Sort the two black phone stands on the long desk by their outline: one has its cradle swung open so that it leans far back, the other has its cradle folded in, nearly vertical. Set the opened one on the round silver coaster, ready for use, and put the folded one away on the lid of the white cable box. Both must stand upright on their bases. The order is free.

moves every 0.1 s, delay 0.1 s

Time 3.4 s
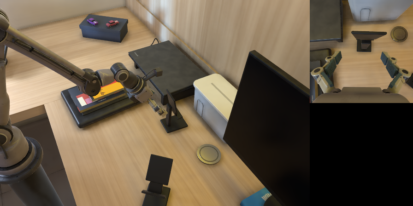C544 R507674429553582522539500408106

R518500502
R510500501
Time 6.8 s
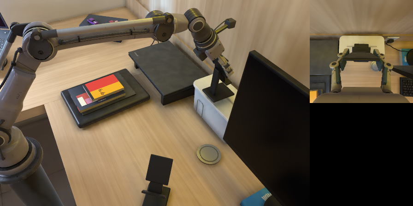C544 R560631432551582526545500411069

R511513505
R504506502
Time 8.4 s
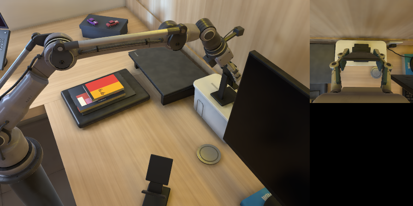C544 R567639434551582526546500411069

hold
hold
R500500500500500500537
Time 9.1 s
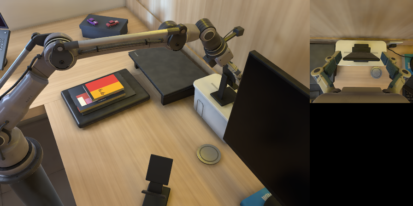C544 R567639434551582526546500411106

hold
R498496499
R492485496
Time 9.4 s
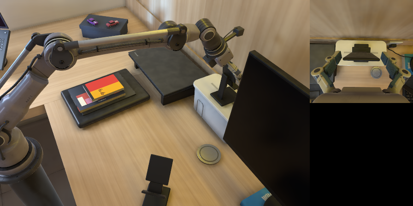C544 R566638434551582526546500411106

R487477492500502501500
R484476488500507501500
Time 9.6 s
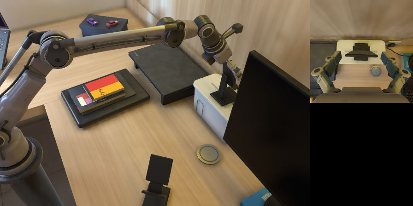C544 R564634433551582526546500411106

R483480484499512501500
R482487483499516502500
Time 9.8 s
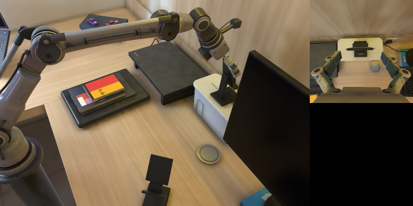C544 R560629430552582523540500408106

R482493482499518503500
R483499481499518503500
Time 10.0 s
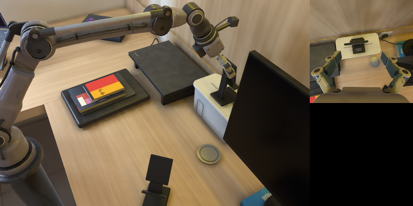C544 R556627426553583515527500404106

R484504479500519502500
R485507479500519502500
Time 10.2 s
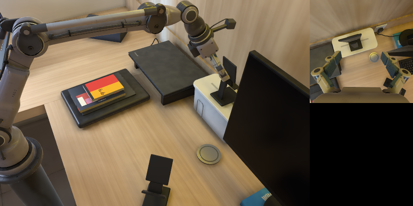C544 R553627422553584507513500401106

R486508480500518503500
R485509480500518503500
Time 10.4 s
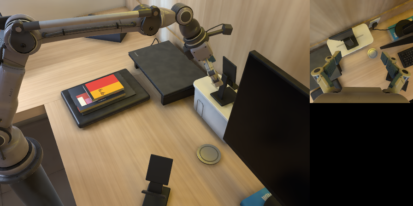C544 R549629417552585500499500400106

R485510479500519503500
R485510480500519503500
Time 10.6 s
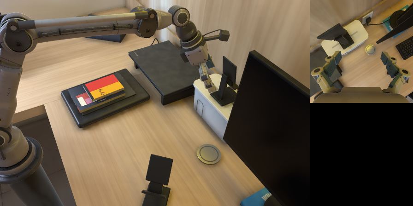C544 R546631412550586493485501401106

R485509480500518503500
R485509480500518503500
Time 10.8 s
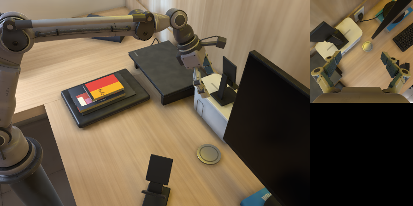C544 R543633408547587486471501404106

R486510479500519503500
R485510479501519503500
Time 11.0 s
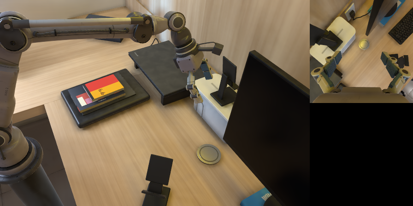C544 R539635404543588480458500409106

R485509480501518502500
R485509480501518502500
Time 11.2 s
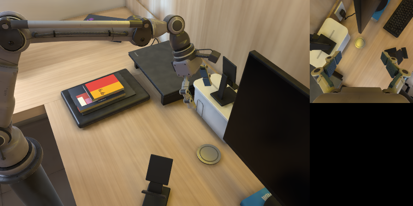C544 R536637399538589475445500417106

R485509480502518503500
R485510480502518503500
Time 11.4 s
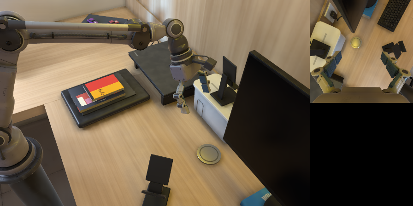C544 R532639394533590471434500425106

R485510480501519502500
R485509480501519502500
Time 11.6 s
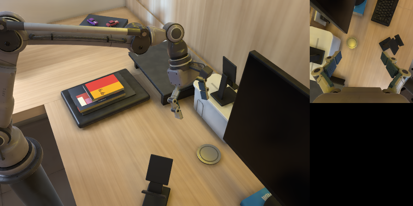C544 R529641390527591468424500435106

R484509481502518502500
R484509481502518502500
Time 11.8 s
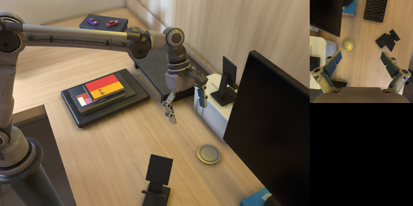C544 R526643386521591466415500447106

R485509480502519501500
R485509480502519501500
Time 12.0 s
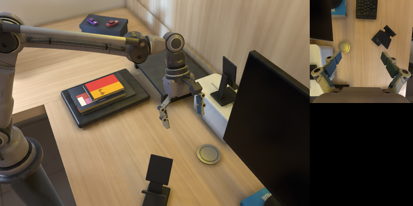C544 R522645381516592464409500459106

R485510480502518501500
R485510481502518501500
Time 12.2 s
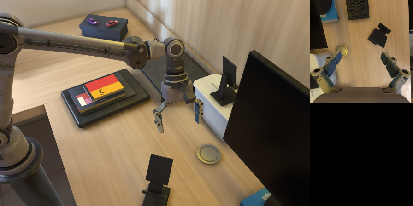C544 R519648377510593464404500473106

R485509481502519501500
R485509481503519501500
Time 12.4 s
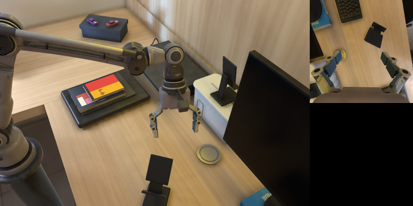C544 R515650373505593465401500487106

R485509480503518500500
R485509481502517500500
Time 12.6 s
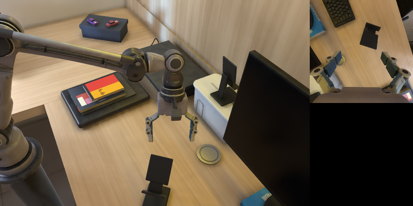C544 R512652368499594467400500502106

R487508483502516500500
R489507486502514500500
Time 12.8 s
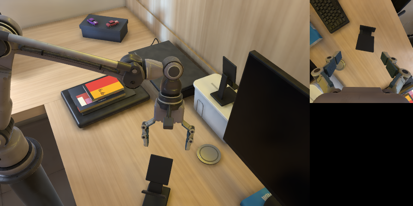C544 R509654364495595468401500514106

R492505490501510500500
R496502495
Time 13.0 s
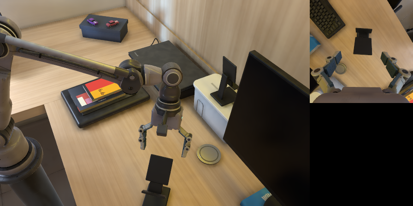C544 R507655361493595470403500524106

R499500499500501501500
hold
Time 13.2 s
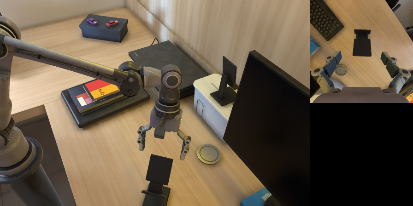C544 R506655361492595471403500526106

R500500500500500500500
R500504499
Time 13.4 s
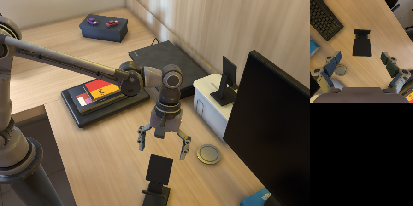C544 R506655361491595471404499526106

R499515497
R498526495
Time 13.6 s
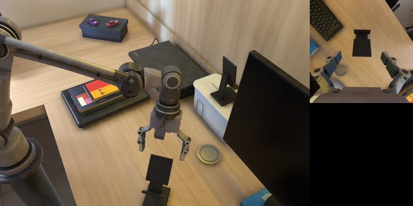C544 R506657361491595471404499526106

R496534494
R496535494500501500500
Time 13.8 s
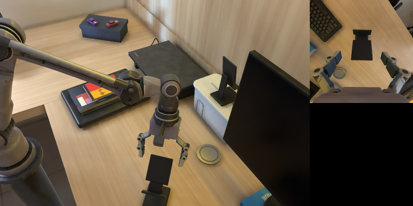C544 R505664359491595471404499526106

R497529495
R498519496
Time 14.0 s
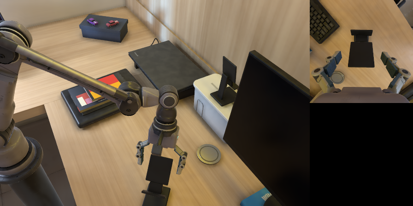C544 R504671358491595470404500527106

R499509498
hold
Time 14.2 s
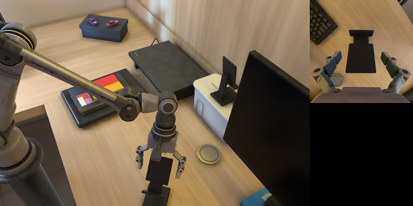C544 R504675357491595471404500527106

hold
R500499500500500500460
R500500500500500500460
R500500500500500500460
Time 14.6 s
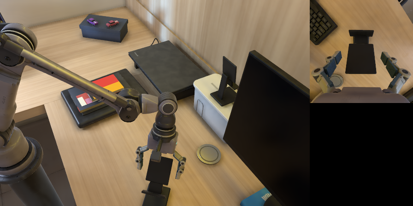C544 R504675357491595471404499527106

hold
hold
hold
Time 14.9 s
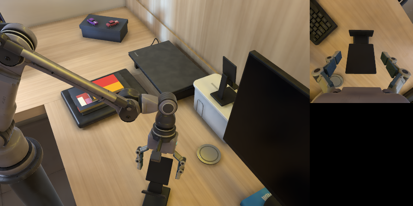C544 R504675357491595471404499527106

R500500500500500500460
R500500500500500500460
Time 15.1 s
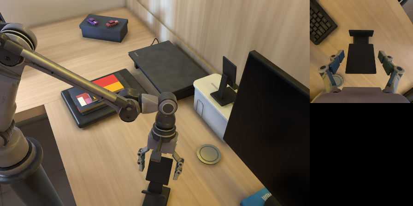C544 R504675357491595471404499527084

R500501500500500500490
R500501500500500500490
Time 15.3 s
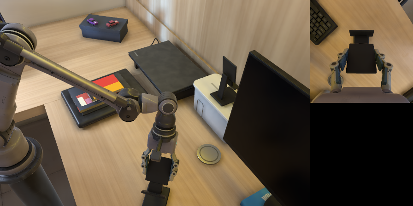C544 R504675357491595471404500527069

R500500500500500500490
R500491501
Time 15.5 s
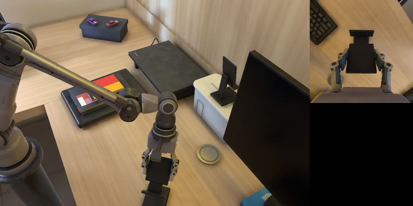C544 R504675357491595471404499527069

R501480502500499500500
R508474511500494500500
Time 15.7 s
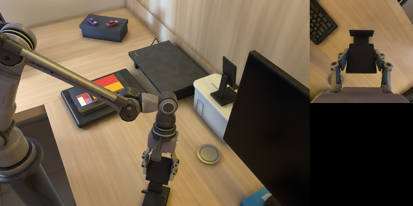C544 R504673357491595471404499527069

R515472521500488500500
R521481531500485500500
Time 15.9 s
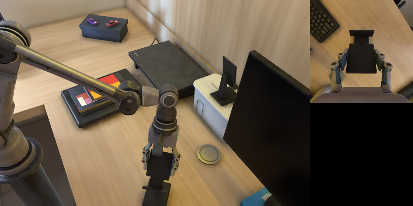C544 R505668359492595471403499523069

R526493536500484500500
R528501539500483499500
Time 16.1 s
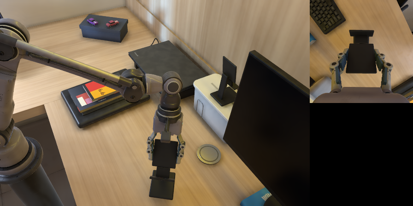C544 R510663366496595470401499512069

R527504539500483499500
R527505539500483500500
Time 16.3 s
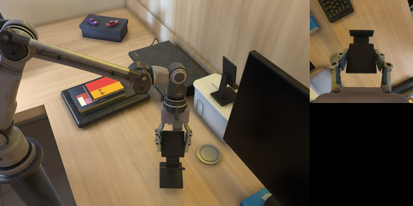C544 R516663374500595470400499499069

R528504539500483500500
R528505539500483499500
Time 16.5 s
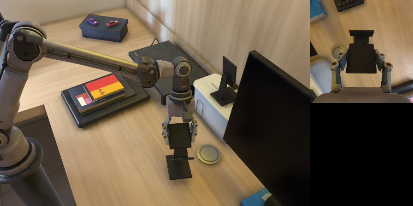C544 R522664383504595470401499486069

R529506537500483499500
R530507533500484500500
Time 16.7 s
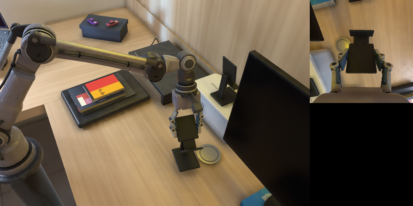C544 R529665392508595470404499473069

R531509526501486500500
R527509516501491499500
